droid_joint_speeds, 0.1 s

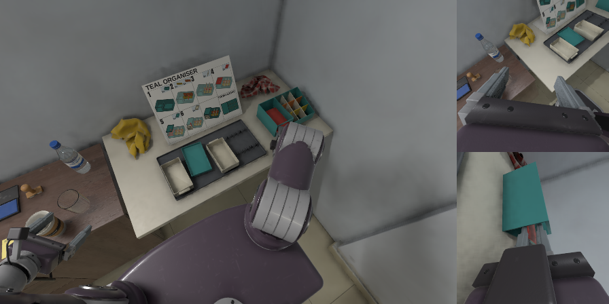R joints 53 88 60 18 -16 -72 -80, 425 -570 57, 79 -61 -8, 0 -14 99, 17. L joints 54 15 33 132 92 51 -20, 335 272 304, 66 -42 -63, -69 -67 -27, 94. Torso joints 877. Base. Head -30 59. Camera 0 -35 917, 44 -26 -86, -50 -87 0

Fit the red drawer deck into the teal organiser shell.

[0.00, 0.00, 0.00, 0.00, 0.00, 0.00, 0.00, 0.82, 0.00, 0.00, 0.00, 0.00, 0.00, 0.00, 0.00, 0.00, 0.000, 0.000, 0.000, 0.00, 0.00, 0.00]
